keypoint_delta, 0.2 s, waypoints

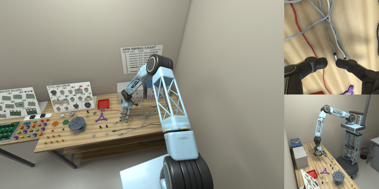R -146 1006 745, -8 100 0, -25 -2 -97, 18, tips 0 -22 158, 30 124 157, 0 20 160, -30 123 159. Base. Camera 1075, 0 71 70, 100 0 0

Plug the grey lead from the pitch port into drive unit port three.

R497514499491501490504500497t500500500i500501500m500500500r500502498 B500500500
